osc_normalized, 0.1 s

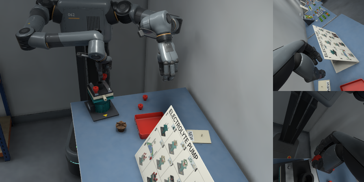R 375 113 193, -1 0 -100, -96 29 1, 16, tips 17 28 123, 25 58 124, 6 64 125, -13 42 57. L 655 397 367, -1 0 -100, -94 -34 1, 24, tips 17 -26 124, 25 -67 124, 6 -67 124, -13 -41 66. Base. Camera 1760 263 1066, -82 1 -58, 0 100 2

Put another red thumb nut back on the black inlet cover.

[-0.002, 0.001, -0.014, 0.000, 0.000, 0.000, 0.97, 0.000, 0.000, 0.000, 0.000, 0.000, 0.000, 0.000, 0.000, 0.000, 0.000, 0.000, 0.000, 0.000, 0.000, 0.000, 0.000, 0.000, 0.000, 0.49, 0.000, 0.000, 0.000, 0.000, 0.000, 0.000, 0.000, 0.000, 0.000, 0.000, 0.000, 0.000, 0.000, 0.000, 0.000]
